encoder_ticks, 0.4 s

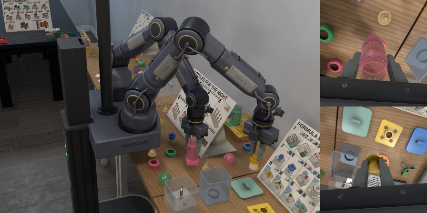R joints 41 23 1 92 -20 54 -50, 379 -515 242, 0 0 -100, 35 -94 0, 20. L joints -64 74 0 78 -12 46 91, 265 -260 133, 0 0 -100, 29 -96 0, 48. Torso joints 594. Base. Camera -307 -1322 954, 32 82 -47, 93 -35 3
2513,2304,2064,3094,1823,2663,1479,20,1316,2890,2045,2941,1917,2574,3080,48,594,0,0,2048

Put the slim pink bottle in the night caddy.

2513,2304,2064,3094,1823,2662,1479,14,1314,2874,2046,2941,1918,2590,3078,40,594,0,0,2048
